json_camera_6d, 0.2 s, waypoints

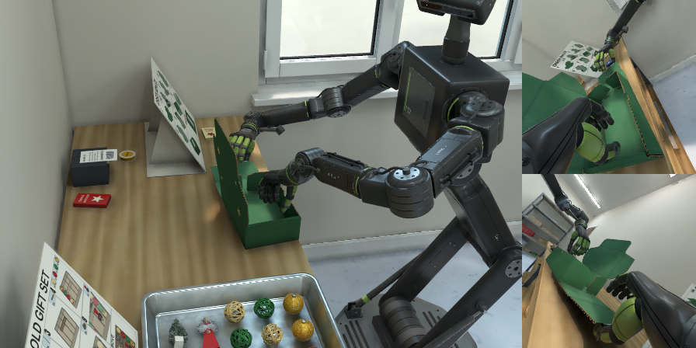R -63 -36 1908, -20 93 -31, -14 -34 -93, 63, tips 15 8 124, 21 85 125, 4 86 125, -13 86 122, -28 88 110. L 49 80 1615, -18 84 50, 49 52 -70, 31, tips 15 -24 125, 21 -69 126, 4 -69 125, -13 -70 122, -27 -72 109. Base. Camera 1791, 2 -86 -51
{"right": {"position": [-0.063, -0.036, 1.908], "rotation": [0.970, 0.140, -0.199, -0.142, -0.340, -0.930], "gripper": 0.063, "thumb": [0.015, 0.008, 0.124], "index": [0.021, 0.085, 0.125], "middle": [0.004, 0.086, 0.125], "ring": [-0.013, 0.086, 0.122], "little": [-0.028, 0.088, 0.110]}, "left": {"position": [0.049, 0.080, 1.615], "rotation": [0.853, -0.119, 0.509, 0.490, 0.522, -0.698], "gripper": 0.031, "thumb": [0.015, -0.024, 0.125], "index": [0.021, -0.069, 0.126], "middle": [0.004, -0.069, 0.125], "ring": [-0.013, -0.070, 0.122], "little": [-0.027, -0.072, 0.109]}, "base": [0.000, 0.000, 0.000]}

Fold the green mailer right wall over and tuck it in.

{"right": {"position": [-0.063, -0.036, 1.907], "rotation": [0.970, 0.140, -0.199, -0.142, -0.340, -0.930], "gripper": 0.063, "thumb": [0.015, 0.008, 0.124], "index": [0.021, 0.086, 0.125], "middle": [0.004, 0.085, 0.125], "ring": [-0.013, 0.086, 0.122], "little": [-0.028, 0.089, 0.109]}, "left": {"position": [0.044, 0.082, 1.622], "rotation": [0.847, -0.148, 0.510, 0.507, 0.513, -0.693], "gripper": 0.021, "thumb": [0.015, -0.030, 0.125], "index": [0.021, -0.063, 0.126], "middle": [0.004, -0.065, 0.126], "ring": [-0.013, -0.064, 0.122], "little": [-0.027, -0.067, 0.109]}, "base": [0.000, 0.000, 0.000]}
